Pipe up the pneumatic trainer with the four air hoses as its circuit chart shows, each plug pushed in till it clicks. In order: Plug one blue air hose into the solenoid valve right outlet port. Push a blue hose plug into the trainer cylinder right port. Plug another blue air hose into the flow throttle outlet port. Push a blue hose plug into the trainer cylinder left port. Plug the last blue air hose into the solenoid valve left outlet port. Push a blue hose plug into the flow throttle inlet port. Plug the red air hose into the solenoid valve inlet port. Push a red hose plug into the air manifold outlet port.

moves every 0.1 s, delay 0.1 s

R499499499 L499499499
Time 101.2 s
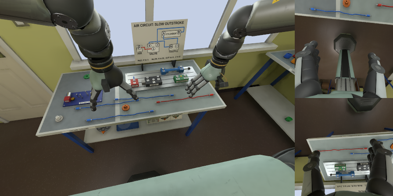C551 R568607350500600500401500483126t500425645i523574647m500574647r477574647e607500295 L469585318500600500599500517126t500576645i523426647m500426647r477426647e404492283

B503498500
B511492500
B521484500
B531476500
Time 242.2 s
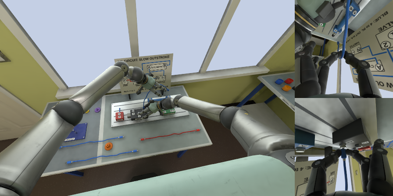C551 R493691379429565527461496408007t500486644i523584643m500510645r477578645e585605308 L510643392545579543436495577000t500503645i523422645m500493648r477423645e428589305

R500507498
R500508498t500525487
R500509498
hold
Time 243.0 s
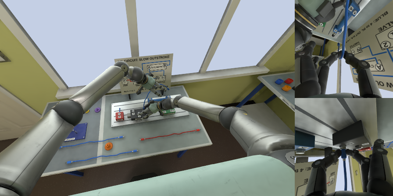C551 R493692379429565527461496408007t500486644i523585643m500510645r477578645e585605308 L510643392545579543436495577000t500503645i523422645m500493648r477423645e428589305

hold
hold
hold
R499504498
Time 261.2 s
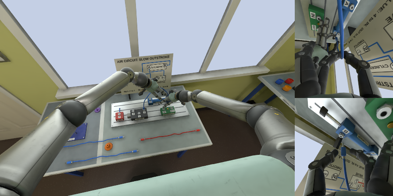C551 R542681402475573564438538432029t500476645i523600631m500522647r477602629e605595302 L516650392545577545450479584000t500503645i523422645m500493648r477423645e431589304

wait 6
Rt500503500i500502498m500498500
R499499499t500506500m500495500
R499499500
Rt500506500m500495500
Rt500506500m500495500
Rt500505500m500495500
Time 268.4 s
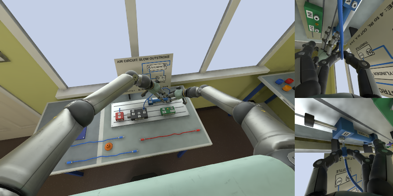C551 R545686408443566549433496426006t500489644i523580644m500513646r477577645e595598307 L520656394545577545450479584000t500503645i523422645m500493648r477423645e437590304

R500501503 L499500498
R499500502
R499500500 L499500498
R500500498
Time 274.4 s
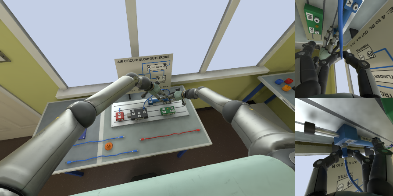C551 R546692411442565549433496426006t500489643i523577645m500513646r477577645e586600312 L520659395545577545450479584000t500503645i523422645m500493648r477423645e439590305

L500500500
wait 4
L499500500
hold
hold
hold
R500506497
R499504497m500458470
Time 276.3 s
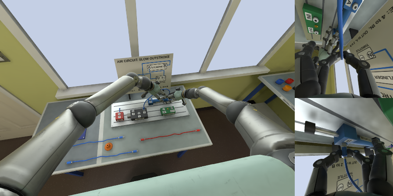C551 R545691409443566548433496426006t500489644i523577645m500512646r477577645e589599309 L520659394545577545450479584000t500503645i523422645m500493648r477423645e439590304

hold
hold
hold
hold
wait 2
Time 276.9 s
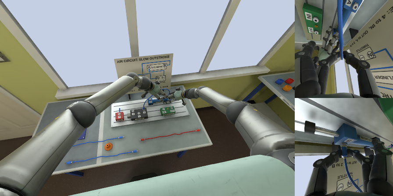C551 R545691409443566549433496426006t500489644i523577645m500512646r477577645e589599309 L520659394545577545450479584000t500503645i523422645m500493648r477423645e439590304

hold
hold
hold
hold
Rm500458469
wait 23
R500497498t500522489m500461473
R500499498t500510496m500480491 Lt500478485i500497499m500537473r500496498
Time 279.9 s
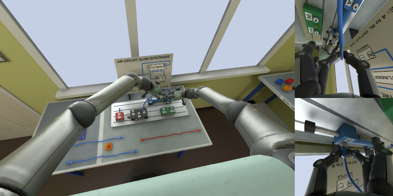C551 R545691410443566549433496426006t500489644i523577645m500512646r477577645e589599309 L520659394545577545450479584000t500503645i523422645m500493648r477423645e439590304

Rt500499500m500499500 Lt500500496i500488494m500513491r500485492
Rm500501500 Lt500521500i500482489m500486498r500484491
Rt500499500 Li500483489m500479499r500483489
Rm500499499 Lt500521501i500487491m500479501r500487491
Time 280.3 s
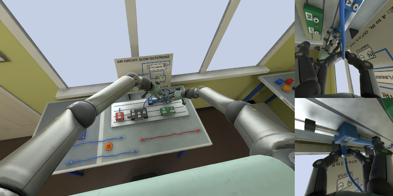C551 R545691410443566549433496426011t500487644i523577645m500515647r477577645e589599310 L520659395545577545450479584014t500516644i523406636m500485645r477407636e439590304

Rt500497500i500503499m500500499r500503499 Li500492494r500491493
R501500496t500493500i500507496m500504499r500507497 Li500496496r500495496
R505495493t500490500i500514492m500509500r500515492
R509490489i500514492m500509500r500516490 L499497498i500499499
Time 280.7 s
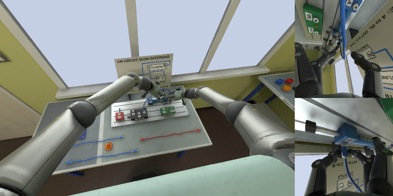C551 R546690409443566549433496426020t500482644i523584642m500519646r477585642e591599309 L520659395545577545450480584039t500529645i523400632m500472646r477397629e439590304

R515486484i500515490m500504500r500515490 L497493496
R519483480500499500500i500511491r500510493 L495488493i500497498
R520482478501498500500i500508493m500499500r500507495 L492482490i500496497
R519482477501496500500r500504497 L490478489i500498498
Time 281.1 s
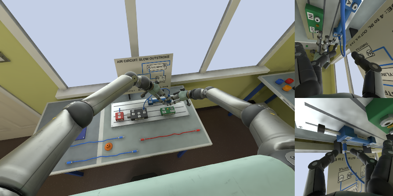C551 R554684402443566548433497425029t500477644i523600631m500523646r477600631e604596301 L518655393545577545450479584039t500529645i523398630m500472646r477397629e434591304

R520483477500496500500i500503498r500502498 L489477489500500500500
R519484477500496500500 L489477489i500499499
R518487475500495500500 L489477489
R516489473501495499500r500503497 L490477489
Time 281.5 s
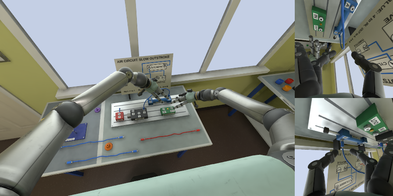C551 R562678392440566545438497421029t500476644i523603629m500523646r477600632e616590294 L514645389545577546450479584039t500529645i523399631m500472646r477397629e426590303

R511493469501494499500 L492482491
R506498467501494500500 L494487493
R501502466501493500500 L497493495
R498505468501494499500
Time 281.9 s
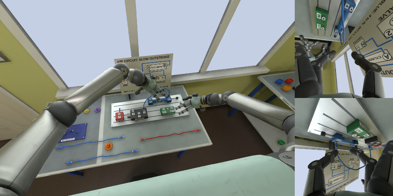C551 R565677379437566540445499416029t500476644i523603629m500523646r477600631e624585286 L511640386545577546450479584039t500529645i523399630m500472646r477397629e422589304

R496505476500495499500
R496505483
R497502491500498500500e501498501
hold
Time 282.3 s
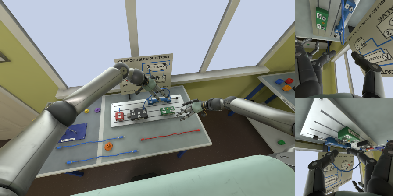C551 R564679371436567537450500414029t500476644i523603629m500523646r477600631e626584284 L511639386545577545450479584039t500529645i523399630m500472646r477397629e422589304

R499498499
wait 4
L499498498
hold
L499499498
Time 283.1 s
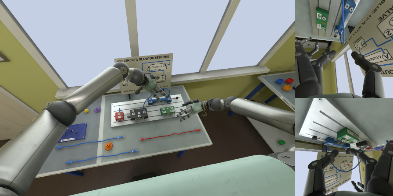C551 R564679371435567537450500413029t500476644i523603629m500523646r477600631e626583284 L511639386545577545450479584039t500529645i523399630m500472646r477397629e422588304

L499499498
hold
Lt500503501m500498501
Lt500514504m500487504
Lt500526504m500470503
Lt500537501m500462500
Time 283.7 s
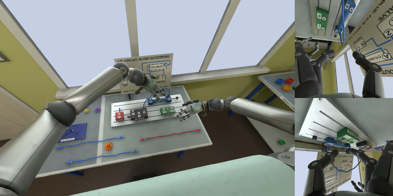C551 R564679371435567537450500413029t500476644i523603629m500523646r477600631e626583284 L511639386545577545450479584064t500540648i523399630m500459650r477397629e422588304

Lt500533497m500467496
Lt500523496m500481496
Lt500513496
Lt500507498
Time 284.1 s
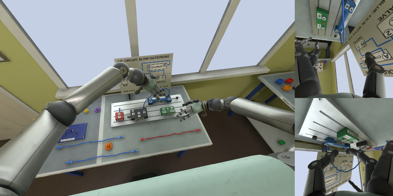C551 R564679371435567537450500413029t500476644i523603629m500523646r477600631e626583284 L511639386545577545450479584126t500572646i523399630m500427647r477397629e422588304

hold
L499499498499498499500t500498499i500499499m500504500
L498499498497495498500t500494500m500507500
L497499497494491497500t500491500m500510500
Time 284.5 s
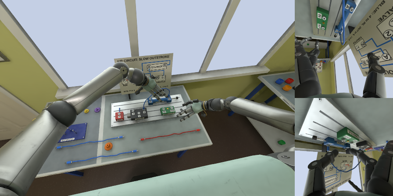C551 R564679371435567537450500413029t500476644i523603629m500523646r477600631e626583284 L511639386544577545447482583123t500571645i523399631m500431647r477397629e422589303

L496499495492488496500t500490500m500510500
L495500493491487495500t500491500m500510500
L493500492491486495500t500492499m500510499
L491501490491485495500t500494499m500511500
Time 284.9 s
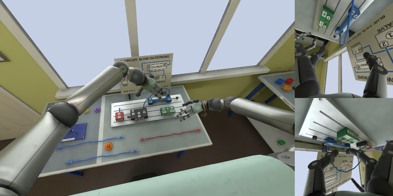C551 R564679371435567537450500413029t500476644i523603629m500523646r477600631e626583284 L509639384541580543431496573099t500561646i523399631m500444647r477397629e423591303

L489502488491485495500t500494499m500511500
L486502486491486495500t500493499m500511497
L484502484491486496500t500492500m500512492
L482504482491485496500t500492500m500511488
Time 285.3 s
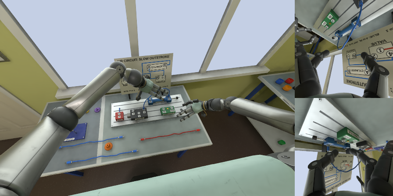C551 R564679371435567537450500413029t500476644i523603629m500523646r477600631e626583284 L504641378538583541417510555077t500553645i523399631m500459643r477397629e421595300

L481505482491485496500t500491498m500510487
L480505480491485496500t500491495m500509491
L479505479491485496500t500491492m500510496e487505492
L478506478492485496500t500491489m500510499e481498494
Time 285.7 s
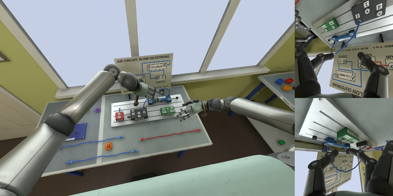C551 R564679371435567537450500413029t500476644i523603629m500523646r477600631e626583284 L495643370534586538408522533054t500543641i523399631m500471631r477397629e417599296

L477507477492485497500t500490488m500511500e476493496
L476507476492485497500t500490491m500505500e474490496
L475507474492484496500t500492496m500505500e473489495
L474508473492484496500t500493499m500504500e472488493
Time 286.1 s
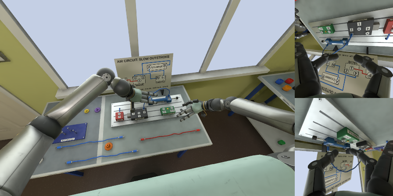C551 R564679371435567537450500413029t500476644i523603629m500523646r477600631e626583284 L485647360530589535405529508032t500530628i523399631m500480631r477397629e405596293

L473509472491485497500t500494500m500503500e473488493
L472509472492484497500t500493501e473486492
L472510472492484497500e472486490
L472511472492484497500t500495500e473485489
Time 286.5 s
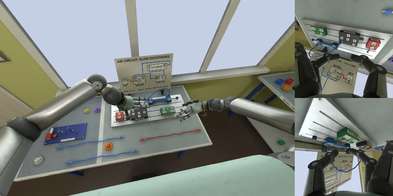C551 R564679371435567537450500413029t500476644i523603629m500523646r477600631e626583284 L474651349526591531407532482023t500523629i523399631m500483631r477397629e392590289

L471512471492484498500t500496500e475486487
L472512470493484498500t500500499m500501500
L472512471493484498500t500498498i500499499m500505498r500501501e478493484
L472514471493484498500t500499500i500498498m500501500r500501500e479491484
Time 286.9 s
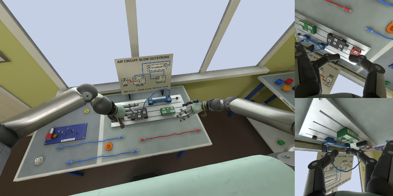C551 R564679371435567537450500413029t500476644i523603629m500523646r477600631e626584284 L461657337521594527416532456019t500521629i523399631m500485630r477397629e381586282

L472513472493484498500t500498500m500501500
L472515471493484499500t500498501i500497497m500498501r500499499
L473516472494484499500r500498498
L474516472494484499500t500499500
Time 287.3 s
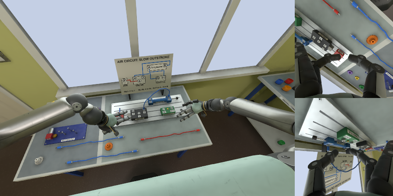C551 R564679372435567537450500413029t500476644i523603629m500523646r477600631e626584284 L450664325517596523430528434017t500519629i523400631m500485630r477401632e373586273

L473516472494483499500i500496497m500499500r500496496
L474516475494483500500r500496496
L475518476494483500500i500498498
L477519477494483500500
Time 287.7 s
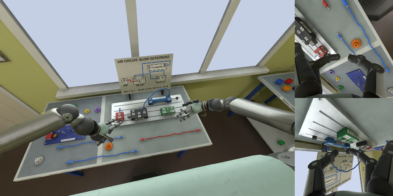C551 R564679372435567537450500413029t500476644i523603629m500523646r477600631e626584285 L438671315513598518450522416017t500519629i523397629m500484631r477401632e368587263

L477519477495483500500
L479520479495483500500
L480522480495483501500
L483522482495483501500
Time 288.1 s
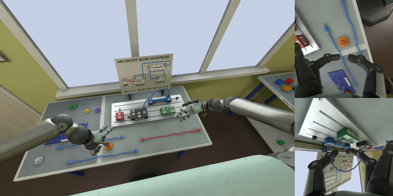C551 R564679372435567537450500413029t500476644i523603629m500523646r477600631e626584285 L429681306508599513473514405017t500519629i523397629m500484631r477401632e365588255

L485523483495483501500
L487523486496483502500
L489524489496483502500
L491525491496483502500
